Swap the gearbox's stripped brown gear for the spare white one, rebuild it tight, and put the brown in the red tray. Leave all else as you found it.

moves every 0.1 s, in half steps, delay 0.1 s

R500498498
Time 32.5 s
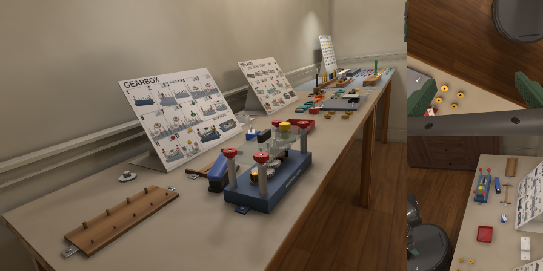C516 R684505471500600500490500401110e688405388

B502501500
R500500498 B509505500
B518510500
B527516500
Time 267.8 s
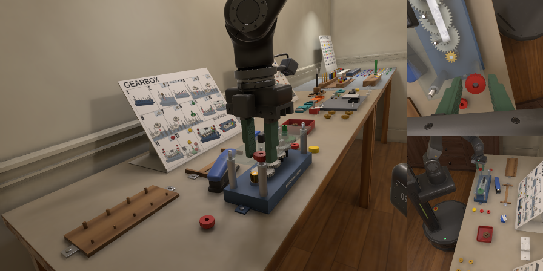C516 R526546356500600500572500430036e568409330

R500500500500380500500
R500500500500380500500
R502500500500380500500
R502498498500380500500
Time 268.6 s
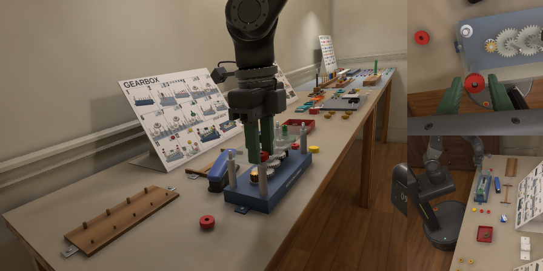C516 R526545355500600500564500577036e569409330

hold
hold
hold
hold
R502498502500550500500
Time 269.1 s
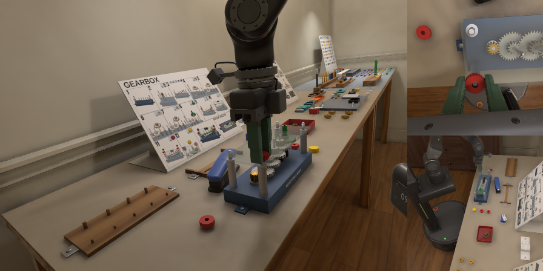C516 R526546355500600500560500580026e568409330

R502498502500600500500
R502498502500620500500
R502498502500620500500
R502498502500622500500
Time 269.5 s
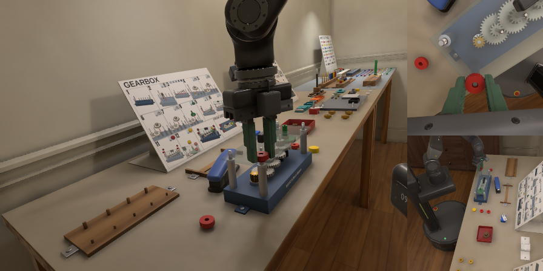C516 R526546355500600500597500525026e568409330

R502498502500622500500
R502498502500622500500
R502498502500622500500
R502498502500622500500
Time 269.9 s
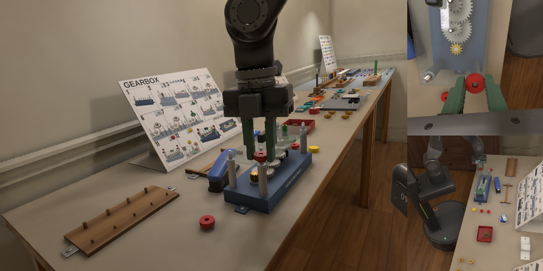C516 R526546355500600500580500440026e568409330

R502498502500622500500
R502498502500622500500
R502498502500622500500
R502498502500622500500
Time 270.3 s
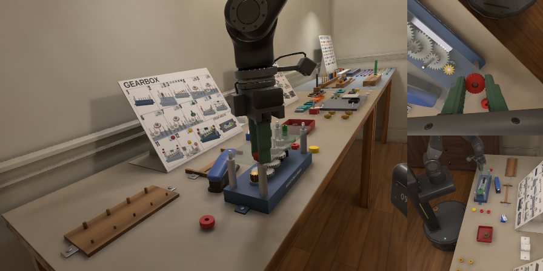C516 R526546355500600500504500400026e568409330

R502498502500622500500
R502500500500622500500
R502500500500622500500
R502500500500622500500
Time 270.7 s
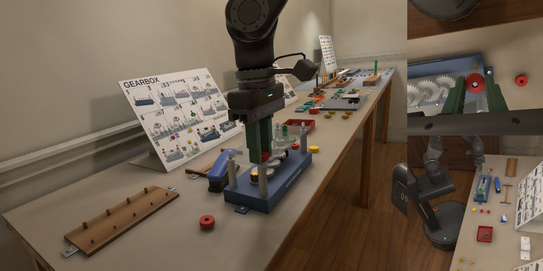C516 R526546355500600500425500434026e568409330

R502500500500620500500
R502500500500620500500
R502500500500620500500
R502500500500620500500
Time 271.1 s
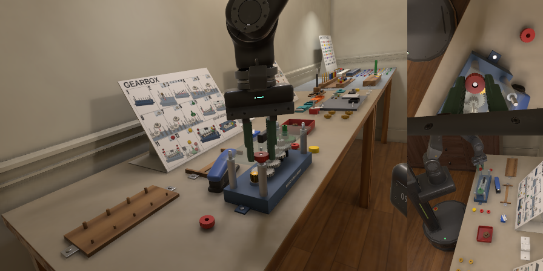C516 R526546355500600500402500518026e568409330

R502500500500620500500
R502500500500620500500
R502500500500612500514
R502500500500576500510
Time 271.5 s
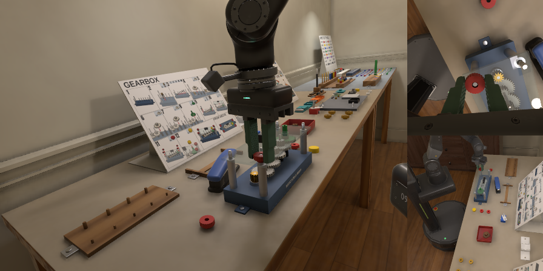C516 R526546355500600500451500587026e568409330

R502498500500536500500
R502498500500512500500
hold
R500500500
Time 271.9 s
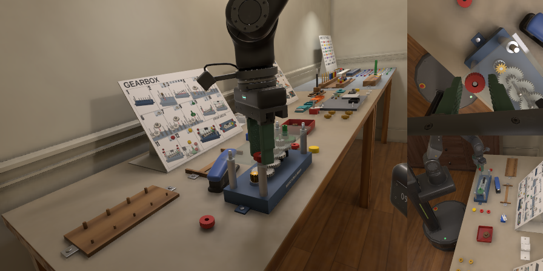C516 R526546355500600500476500597036e568409330

hold
hold
hold
R502498500500450500500
R502498500500402500500
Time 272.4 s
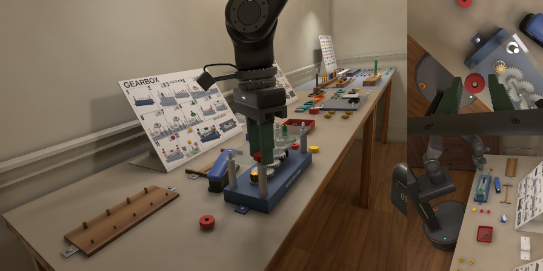C516 R526546356500600500475500597036e568409330

R502500500500382500500
R502500500500380500500
R500500500500380500500
R500498500500380500500
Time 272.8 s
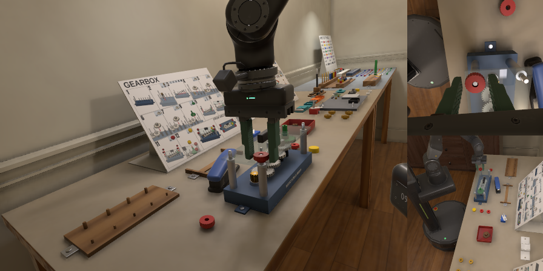C516 R526546356500600500413500550036e568409330

R500498498500380500500
R502498498500380500500
R502500500500380500500
R502500500500380500500
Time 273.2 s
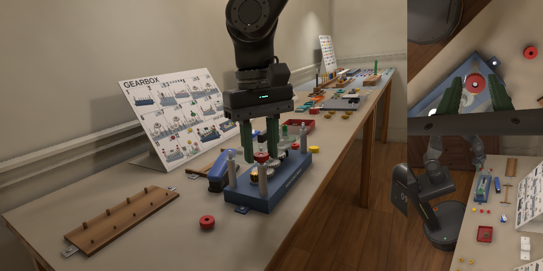C516 R526546355500600500407500464036e568409329

R502500500500380500500
R502498500500380500500
R500498500500382500500
R500500500500382500500
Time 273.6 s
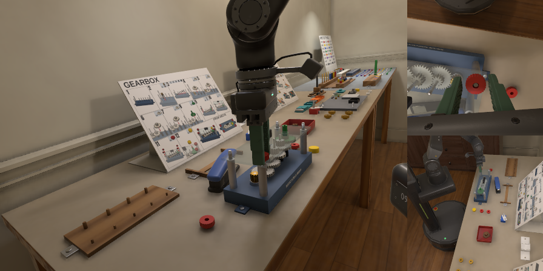C516 R526546356500600500469500405036e568409330

R502500500500380500500
R502500500500380500500
R502498500500380500500
R500498500500380500500
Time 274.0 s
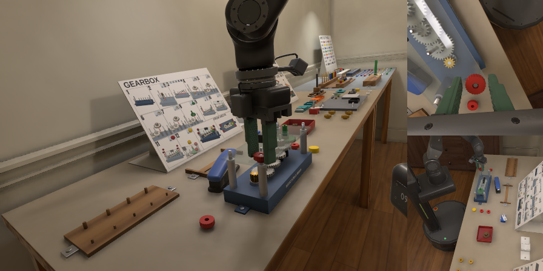C516 R526546356500600500554500416036e568409330

R500498500500380500500
R502500498500380500500
R502500498500380502500
R502500500500380502500
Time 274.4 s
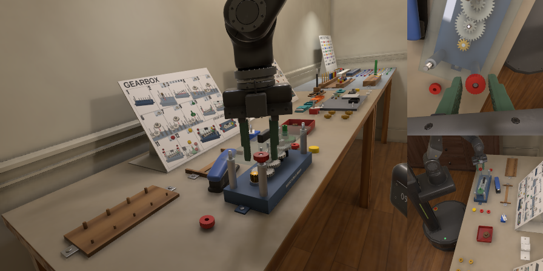C516 R526546356500600500599500489036e568409330

R502498500500380500500
R502498500500388500480
R500500500500424500500
R502500500500464502500
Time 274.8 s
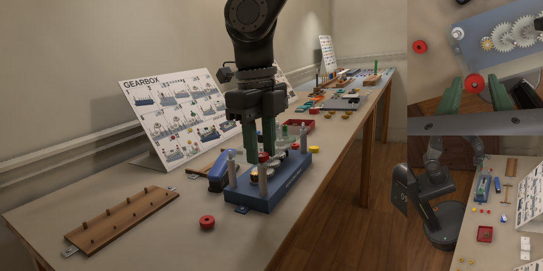C516 R526546355500600500572500569036e568409330

R502500500500488502500
hold
hold
hold
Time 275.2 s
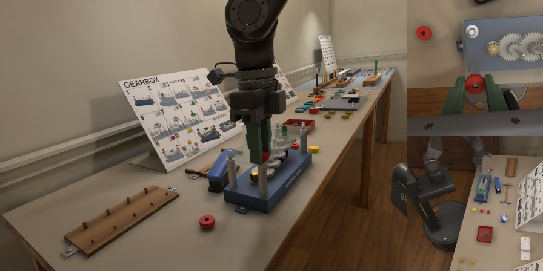C516 R526546355499600500560501580026e568409330

hold
R504498500500550498500
R504498500500600498500
R504498500500620500500
R502500500500620500500
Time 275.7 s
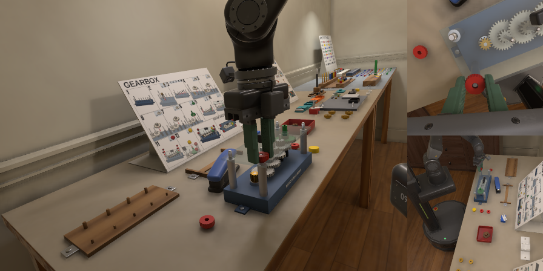C516 R526546356500600500589501545026e568409330

R502500500500622498500
R502500500500622498500
R502500500500620500500
R502500500500618500500
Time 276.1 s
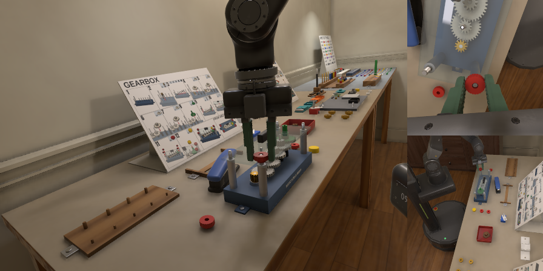C516 R526546356500600500591500458026e568409330

R502500500500620498500
R502500500500620498500
R502500500500620500500
R502500500500620500500
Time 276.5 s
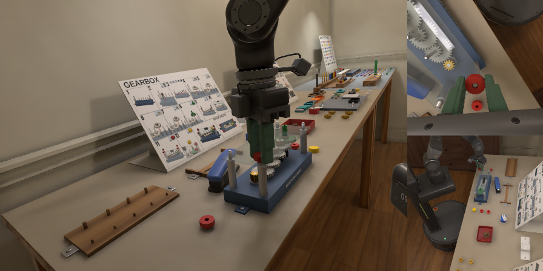C516 R526546355500600500526500403026e568409330

R500500500500620500500
R500500500500620500500
R500500502500620500500
R500500502500612500500
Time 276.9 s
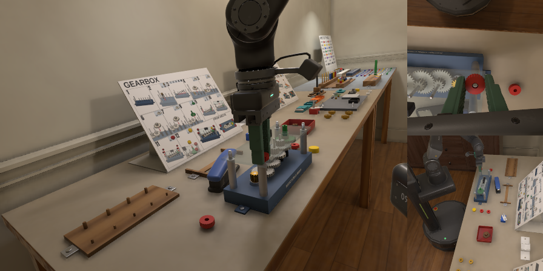C516 R526546355500600500441500419026e568409330

R502500502500570500500
R502498502500526500500
hold
hold
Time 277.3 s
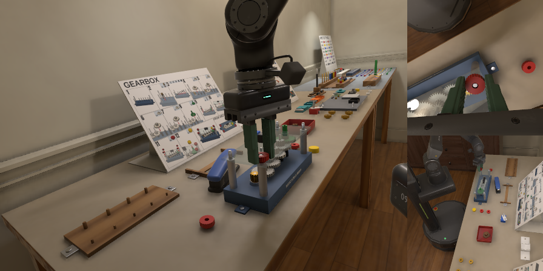C516 R526546355500600500413500451026e568409330

R502498502500518500500
R502498502500536500500
R502498502500544500500
R502498502500546502500
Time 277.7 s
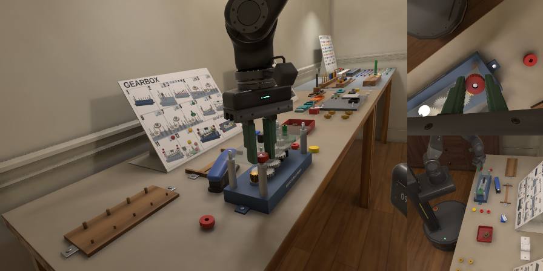C516 R526546355500600500406500467026e568409330

R502498502500546502500
R502498502500546500500
R502498502500546500500
R502498502500546500500
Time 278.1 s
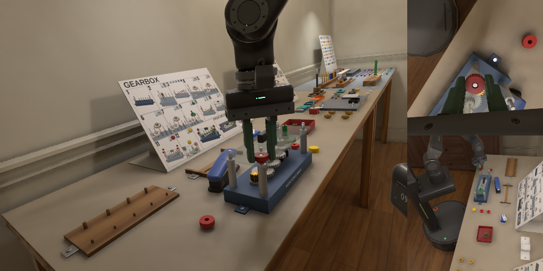C516 R526546355500600500400500501026e568409330

R502498502500546500500
R502498502500546500500
R502498502500546500500
R502498500502546500500
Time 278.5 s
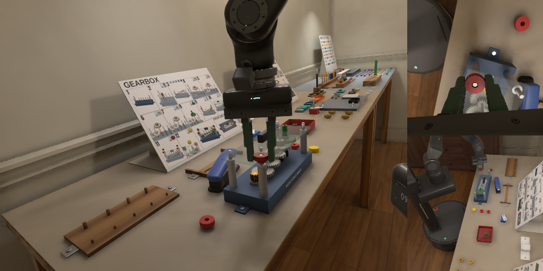C516 R526546355500600500406500533026e568409330

R502498500502536500500
R502500500498484500500
hold
R502500500500486500500
